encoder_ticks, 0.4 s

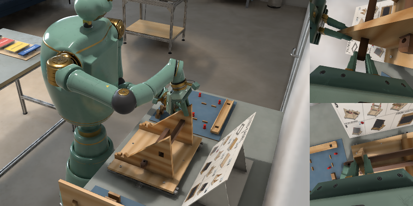R joints 90 19 -84 93 102 -110 114, 536 -59 210, 34 -4 -94, -11 -99 0, 15. L joints 4 -4 -17 106 55 -30 -130, 516 9 157, 81 -59 1, 0 -1 -100, 24. Torso joints 386. Base. Camera 753 -1193 1037, -25 79 -56, 95 32 2
3072,2267,1089,3105,3203,793,3349,15,2098,2004,1851,3259,2672,1709,566,24,386,0,0,2048

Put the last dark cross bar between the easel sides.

3070,2267,1089,3103,3202,794,3348,0,2102,2012,1833,3254,2653,1730,584,0,386,0,0,2048
